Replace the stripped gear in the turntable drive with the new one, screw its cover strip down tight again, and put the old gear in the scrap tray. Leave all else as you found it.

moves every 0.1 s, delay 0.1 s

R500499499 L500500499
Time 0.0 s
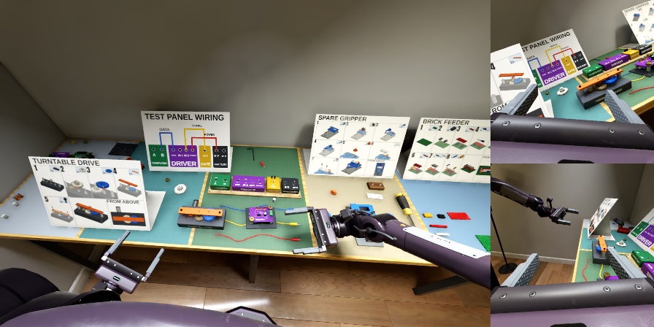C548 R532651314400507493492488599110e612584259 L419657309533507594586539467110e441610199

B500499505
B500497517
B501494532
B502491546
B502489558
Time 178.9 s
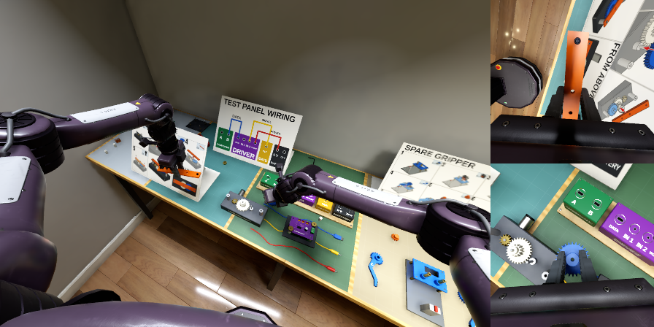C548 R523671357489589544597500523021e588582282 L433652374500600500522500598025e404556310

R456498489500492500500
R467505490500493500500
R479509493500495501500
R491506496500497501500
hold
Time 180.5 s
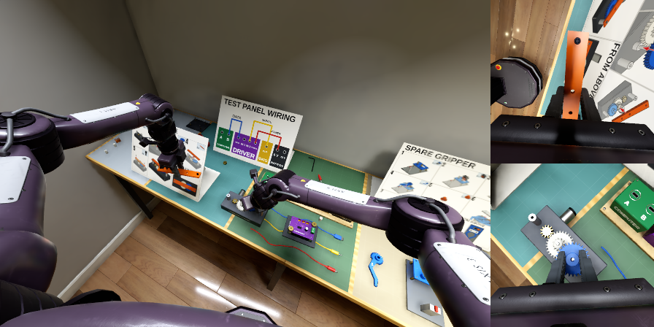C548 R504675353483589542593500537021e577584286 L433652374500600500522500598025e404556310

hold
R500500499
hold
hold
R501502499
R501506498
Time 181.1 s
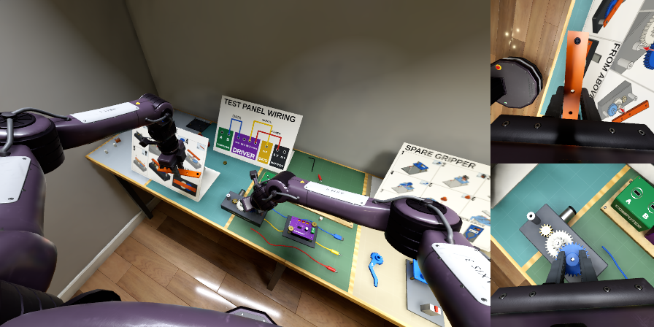C548 R504676353483589542593500537021e577585286 L433652374500600500522500598025e404556310

R501508498
R501507499
R501505499
R501503498
hold
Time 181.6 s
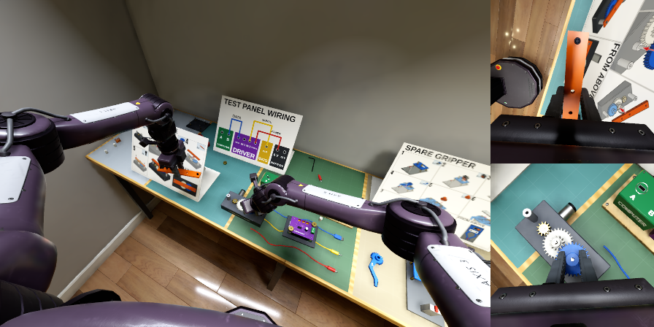C548 R504680353483589542593500537021e575587286 L433652374500600500522500598025e404556310

hold
R501499499500500500513
hold
hold
hold
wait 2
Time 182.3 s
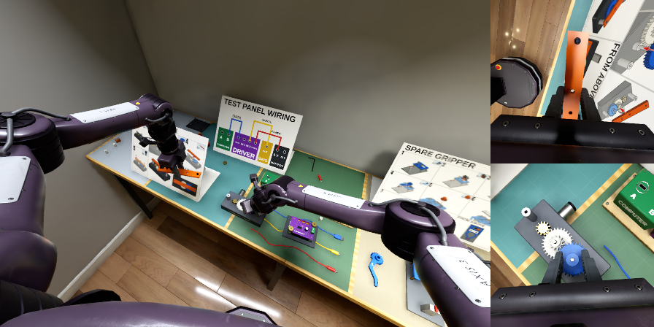C548 R504680353483589542593500537034e575587286 L433652374500600500522500598025e404556310

hold
R500496498
R501492499
R501489499
R501487498
R504481494499502500500
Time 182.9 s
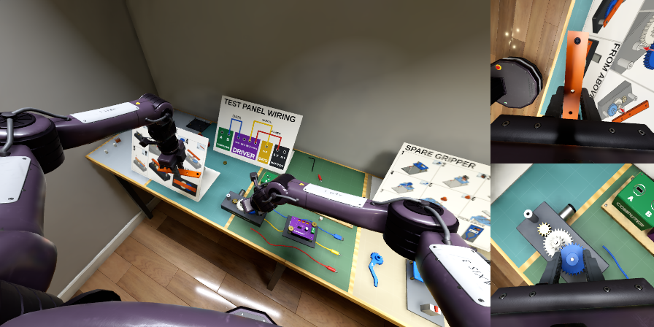C548 R504677353483589542593500537034e576586286 L433652374500600500522500598025e404556310

R510477489499503500500 L502498498
R519479477499504500500 L508495496500501500500
R527485466498505500526 L516492494500503500500
R532491460498505500500 L529493490500504500500
R534496458498505499500 L540496487500505500500
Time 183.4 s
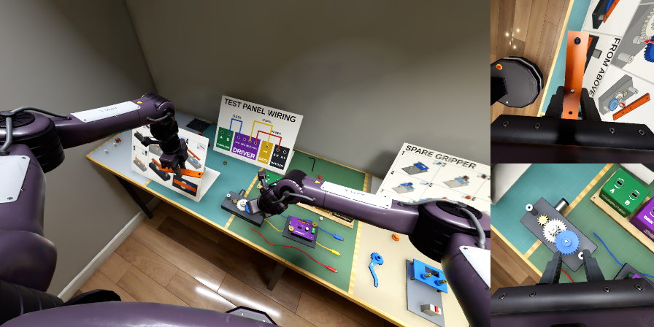C548 R512667343486590541595501531034e588582282 L436650373500600500524500597025e405555310

R534500457498506499500 L547501486500505500500
R533502458498506500500 L549505485500505500500
R532502458497505500500 L550508485500505500500
R532501459498505499500 L551509485500505500500e530506512
R531501461498505499500e524492473 L550512484500505500500e533506512
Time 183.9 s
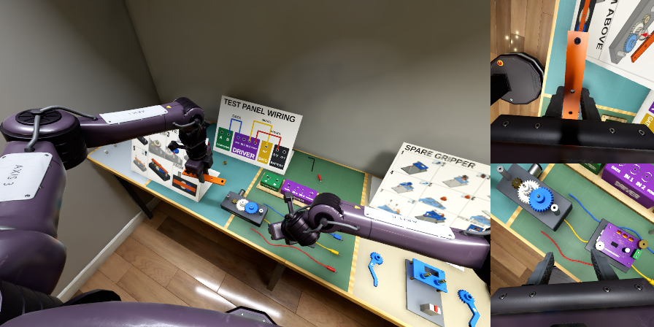C548 R529667320490592539598501521060e606581268 L461652366500600500533500594025e413557315

R527500465498505499500e521491475 L549515485500505500500
R521499472499505499500e515493480 L548519486500505499500
R515499479499504500500 L544524487501505499500
R508499490499502500500 L536527489501505500500
L528530491500505500500
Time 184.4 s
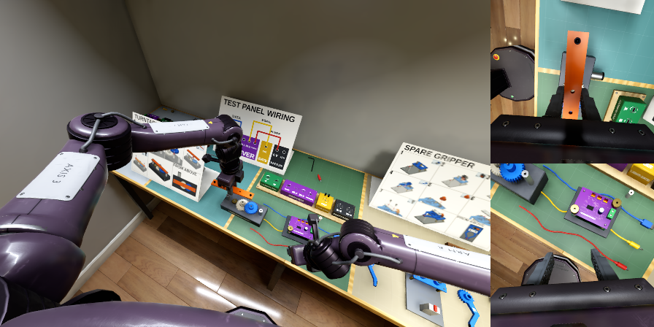C548 R542667304495593537599501512060e616577255 L488662359501600500542500591025e431563320

R499499499 L517528494500504499500
L508522496500503499500
L502511498501502500500
hold
L499499499
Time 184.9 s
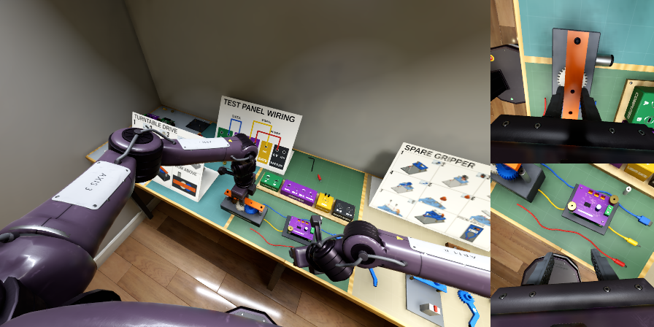C548 R543667303495593537599501512060e616577254 L497675356500600500548500588025e442571319

hold
hold
hold
R499500500 L498499499
R498501500 L497500499
hold
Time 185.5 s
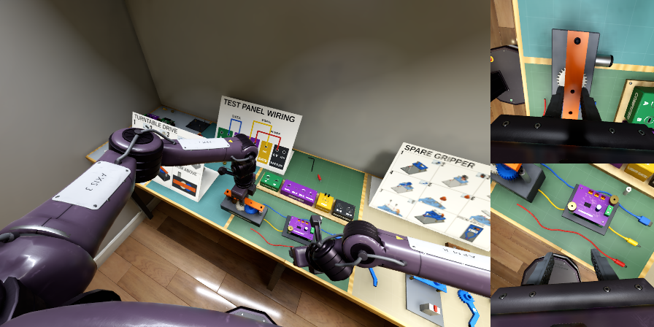C548 R543667303495593537599501512060e616577255 L496676356500600500548500588025e442571319

L499499499
hold
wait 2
L500500498
L501501497
L500502498500499500500
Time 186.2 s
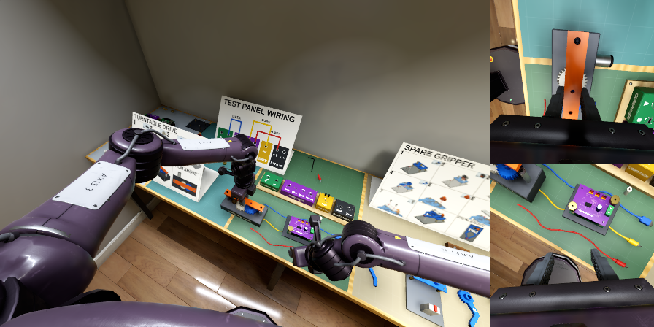C548 R543667303495593537599501512060e616577255 L497676356500600500548500588025e442571319

L499503499
L499504498
L499504498
L499504499
L499504499
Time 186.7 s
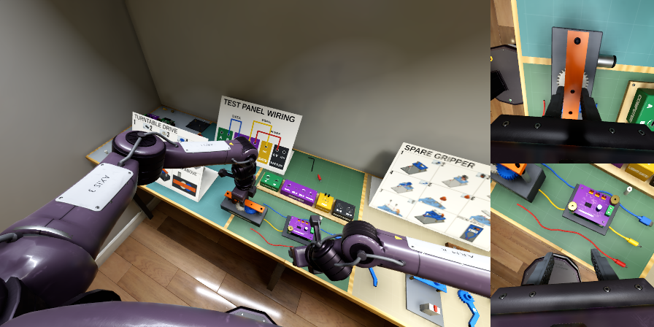C548 R543667303495593537599501512060e616577255 L497678356500600500547500588025e443572319

L499504499
L499503499
hold
L500500499
hold
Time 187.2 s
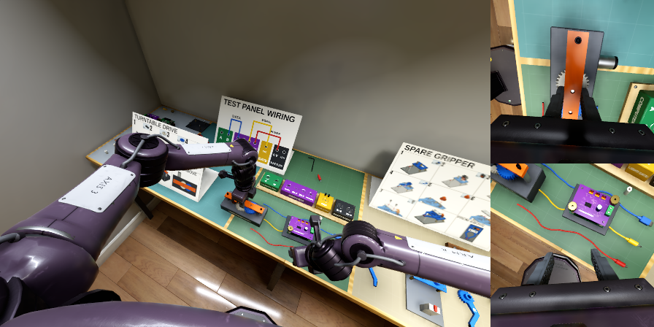C548 R543667303495593537599501512060e616577255 L497680356500600500547500588025e444574318

hold
L499500498500500499515
hold
hold
hold
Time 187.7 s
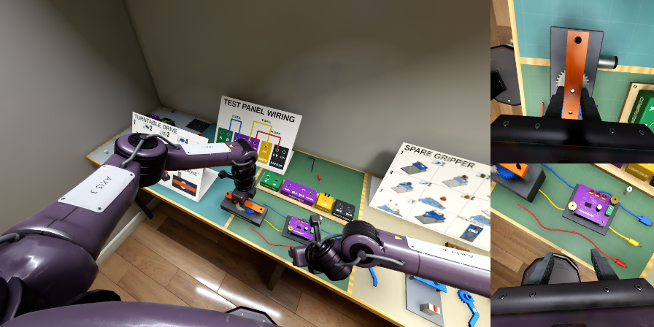C548 R543667303495593537599501512060e616577255 L497680356500600500548499588025e443574318

hold
L499500499
L499499500500500500500
L499499499
hold
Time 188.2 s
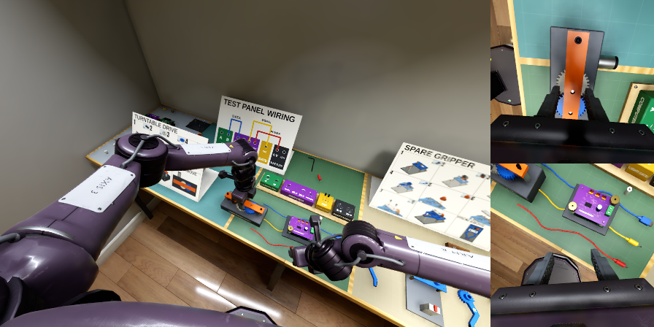C548 R543667303495593537599501512060e616577255 L497680356500600500548500588040e444574318

hold
L499496499
L499494499
L499492499
L499490499
L499488499
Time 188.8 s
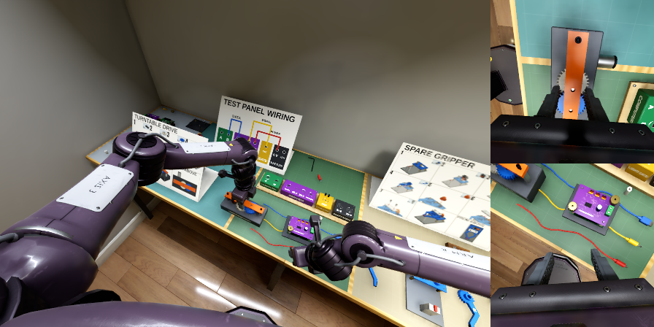C548 R543667303495593537599501512060e616577255 L497678355501600500548500588040e443573319

L499487499500498500500
L501487498500485500500
L503487497500469500494e500499500
L507487494499456500500
L511487492499448500500
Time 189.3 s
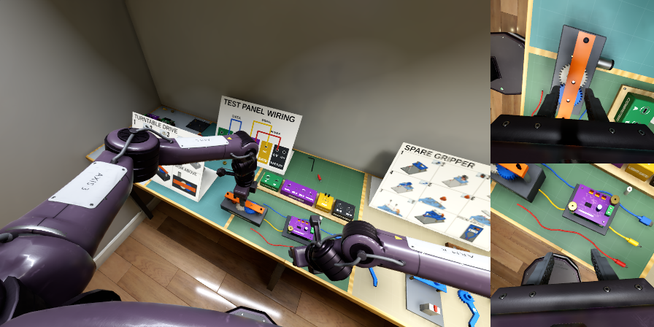C548 R543667303495593537599501512060e616577255 L498672355501600500525499597040e440571319

L516490489500444500500
L520493488500444500500
L521497488499444500500
L519500489499444500500e518509497
L515502490500444501500e517498500
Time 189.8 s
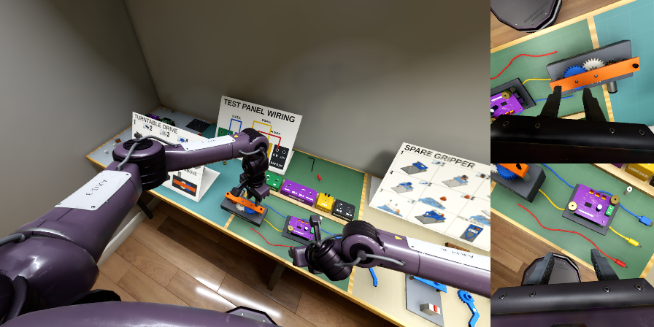C548 R543667303495593537599501512060e616577255 L507667350501600500429501570034e444577317

L512503492500445500500e515498500
L508505494500452500500e511506497
L504507495500463500500e508510496
L501504497500479500500
L499500499500493499500
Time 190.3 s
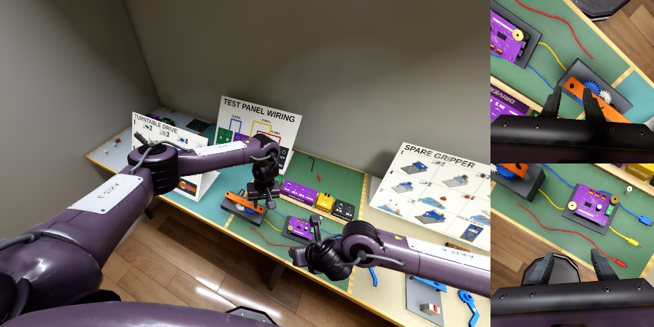C548 R543667303495593537599501512060e616577255 L514670346500600500401500484034e450579316

hold
R499499499
L499500499500500500480
L499504500500499500500
L499508499500497501500
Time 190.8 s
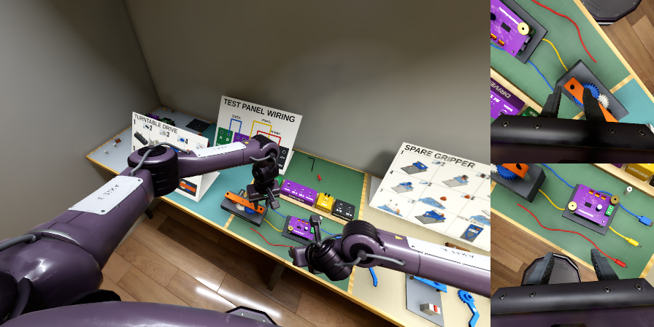C548 R543667303495593537599501512060e616577255 L514670346501600500403501478034e450580316

L499509499500497501500
L499508500501497500500
L499506500
L498504499
L499503498500500500500
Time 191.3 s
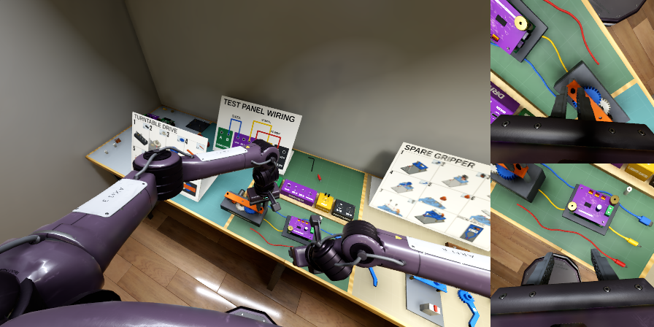C548 R543667303495593537599501512060e616577255 L514675347500600500404500473014e451582315

L499502499
L499501499
hold
hold
L499499499500500500486
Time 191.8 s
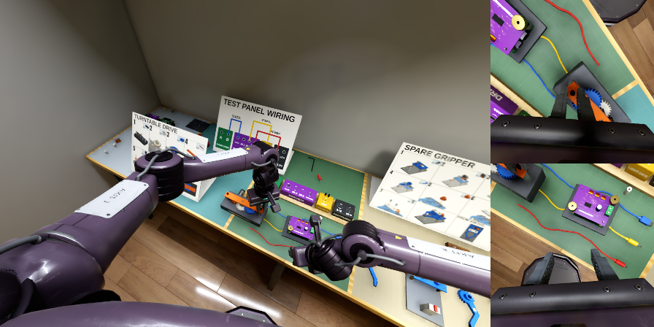C548 R543667303495593537599501512060e616577255 L514676347500600500404500473014e452582315

hold
hold
hold
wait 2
L499499499500504499500
L499499499500523499500
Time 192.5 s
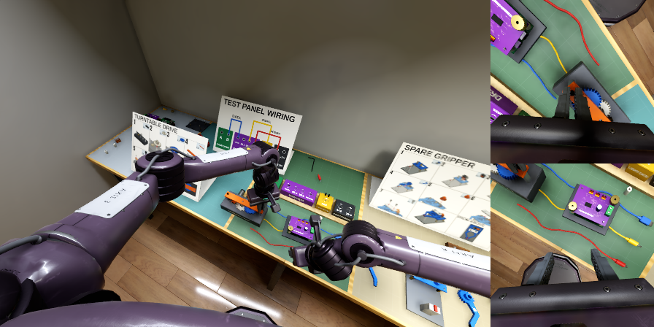C548 R543667303495593537599501512060e616577255 L514676347499600500404499473007e452582315

L499499499500544500500
L500499499500553500500
L500499499500554500500e507486504
L500500499500553500500
L500500499500551500500
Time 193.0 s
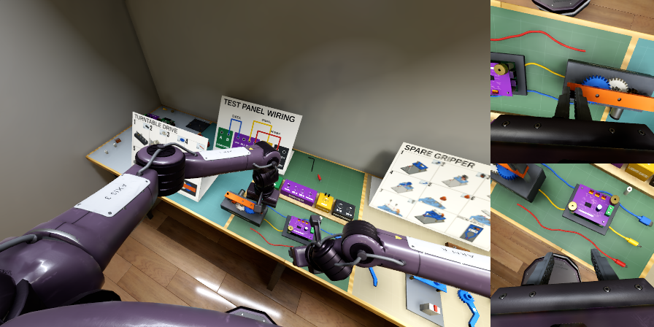C548 R543667303495593537599501512060e616577255 L514676347500600500412500548007e453578317

L500499499500551499500
L500499499500552499500e507486503
L500499499500551500500
L500499499500551500500
L500500499500551499500
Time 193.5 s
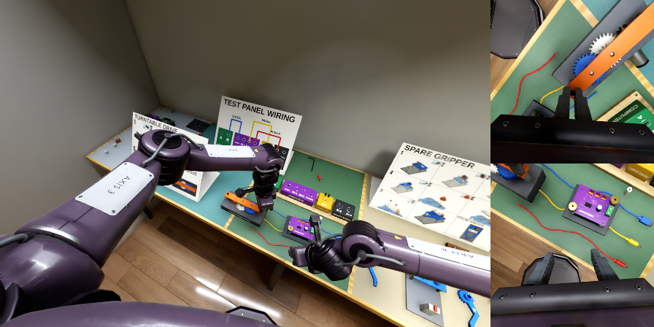C548 R543667303495593537599501512060e616577255 L514677347499600500492500600007e456571318

L500500499500551499500e509486501
L500499499500551499500
L500499499500552500500
L500499499500552500500e507494499
L500499499500551499500e503500500
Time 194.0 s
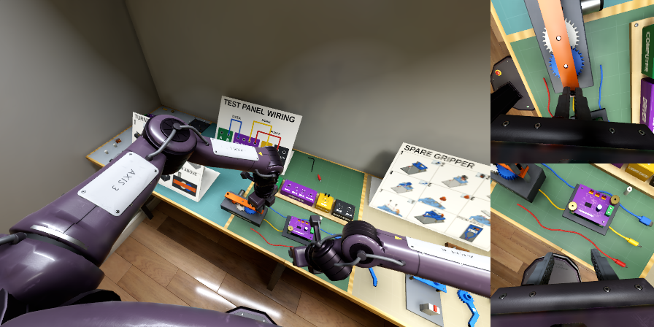C548 R543667303495593537599501512060e616578255 L514677347499600499579501561007e460563319

L500499499500551499500e500501499
L500499499500551499500e501502499
L500499499500551499500e500503499
L500499499500551499500e502502500
L500499499500551499500e501502500
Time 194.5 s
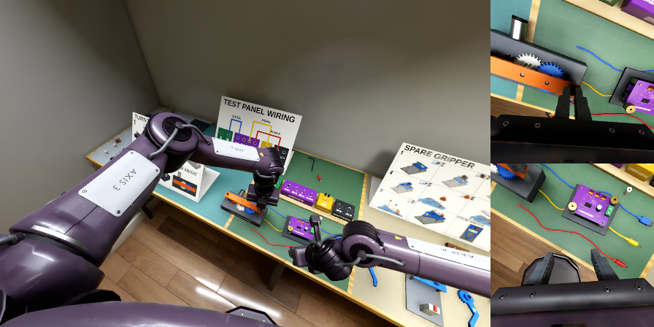C548 R543667303495593537599501512060e616577255 L514677347499600500595501468007e460563319

L500500499500551499500e500502499
L500499499500551499500e502502500
L500499499500552499500e503501500
L500499499500552499500e502501500
L500500499500551500500e504502499
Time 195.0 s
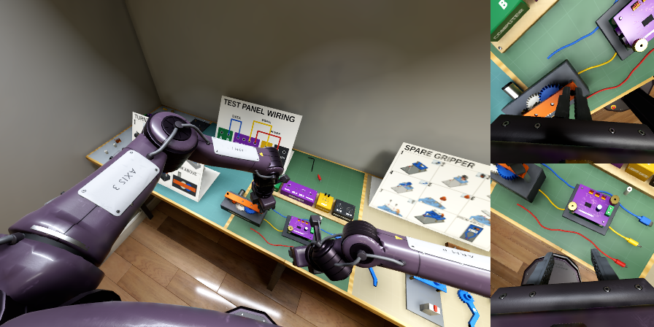C548 R543667303495593537599501512060e616577255 L514677347500600500525500403007e460562319

L500499499500551500500e502503499
L500499499500551499500e500502500
L500499499499551499500
L500500499499552500500
L500499499500552500500
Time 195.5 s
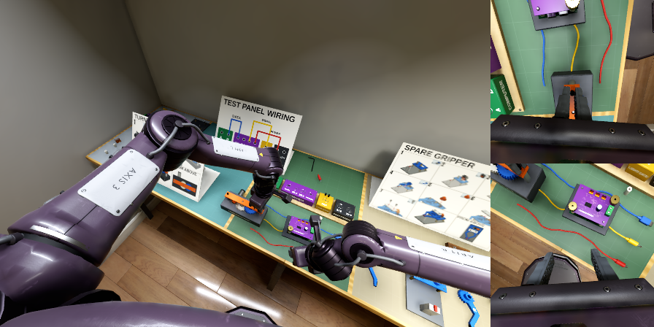C548 R543667303495593537599501512060e616577255 L514677347500600500433500426007e461561319

L500499499500547499510
L500499499500529499508
L500499499500510500500
hold
hold
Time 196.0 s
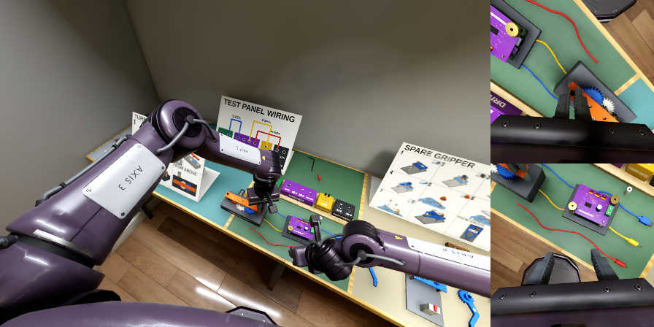C548 R543667303495593537599501512060e616577255 L514677347500600499401500484012e465556318

L498500500
L498500500501496500500
L498499499501477500500
L498499498500458500500
L498499500500449500500
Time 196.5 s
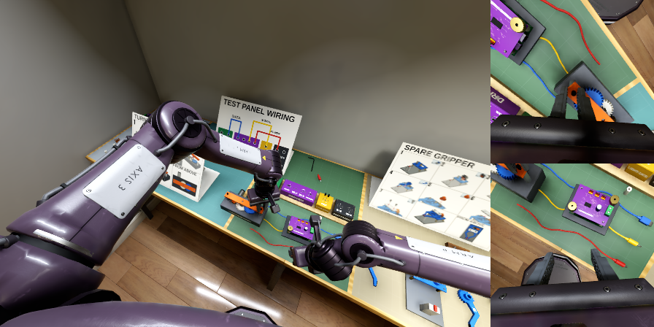C548 R543667303495593537599501512060e616577255 L514677347500600500405500469015e464557318

L498500499500448500500
L499499499500448500500
L499499499500448500500
L499499499501448500500
L498500499501448500500
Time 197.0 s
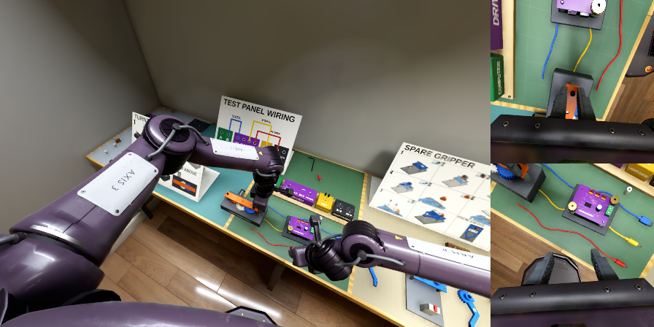C548 R543667303495593537599501512060e616577255 L514677347500600500475500403015e459565319

L498500499500448500500
L499499499500448500500
L499499499500448500500
L499499498500448500500
L498499499500448500500
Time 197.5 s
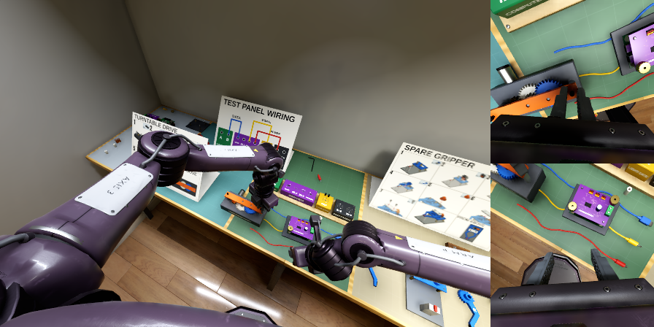C548 R543667303495593537599501512060e616577255 L514677347500600500568500427015e455573318

L498499499500448500500
L499500499500448500500
L499500499500448501500
L499499499500448501500
L500499498501448500500
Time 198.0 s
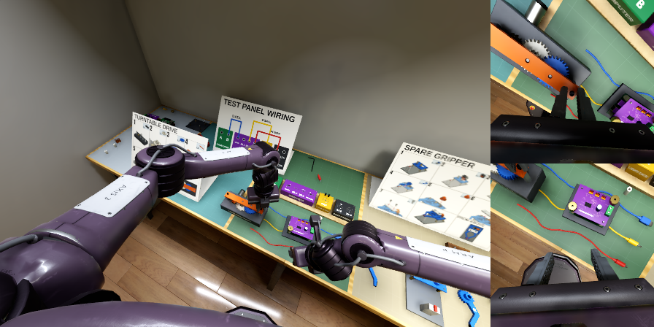C548 R543667303495593537599501512060e616577255 L514677347500600500598500519015e453580316

L499499498501448500500
L498499499500448500500
L498499499500448500500
L499500499500448500500
L499500499500448500500
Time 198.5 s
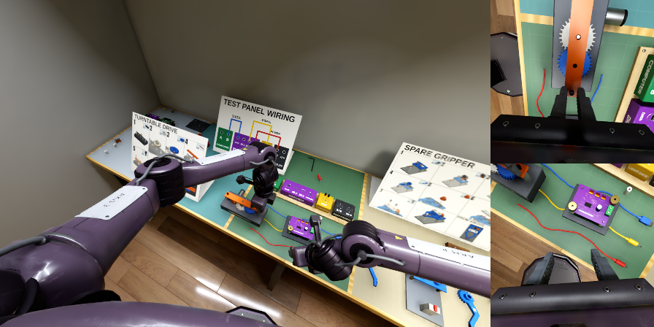C548 R543667303495593537599501512060e616577255 L514676347500600500536500593015e451586313

L499499499500448500500
L499499499500448500500
L499499498500452500500
L499499498500471500500
L499499499500490500500
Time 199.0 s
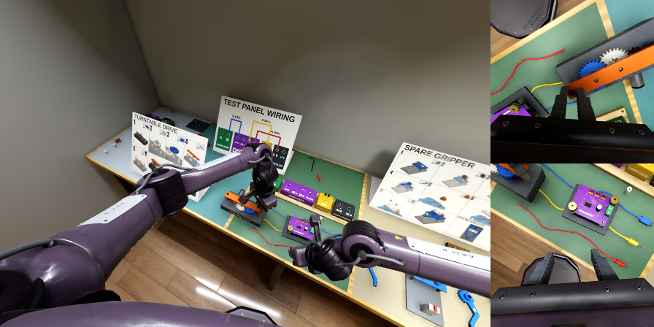C548 R543667303495593537599501512060e616577255 L514677347500600500443500582015e451592310

hold
L499499499500500500485
hold
L499499499
hold
hold
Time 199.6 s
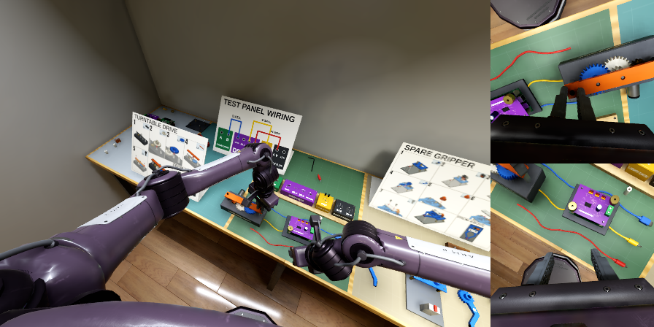C548 R543667303495593537599501512060e616577255 L514677347500600500436500577014e452592310

hold
hold
hold
L499499499500523500500
L499499499500545500500e503489506
L499499499500552500500
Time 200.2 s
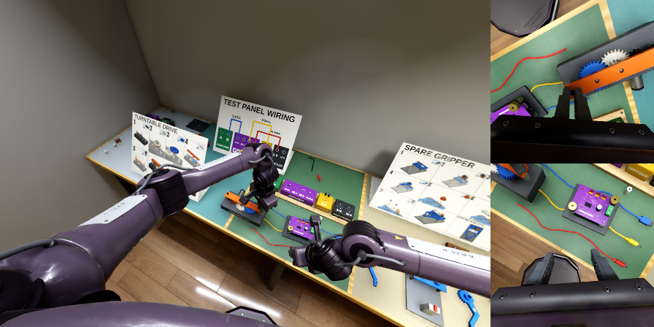C548 R543667303495593537599501512060e616577255 L514677347500600500456500590007e452591310

L499499499500552499500
L499499499500552499500
L499499499500552500500
L499499500500552500500
L499499500500552499500
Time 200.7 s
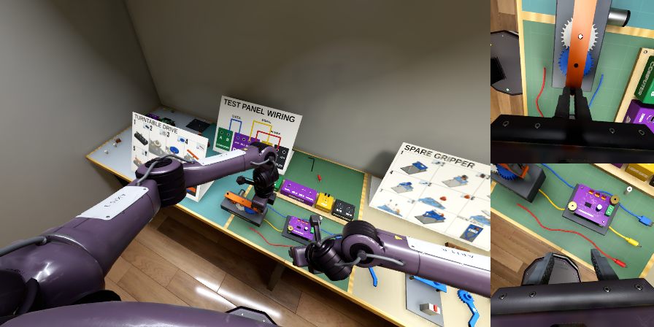C548 R543667303495593537599501512060e616577255 L514677347500600499552501585007e452586313

L499499500501552499500
L499499500501552500500
L499499500500552500500e507485505
L499499500500552499500
L500499500501552499500
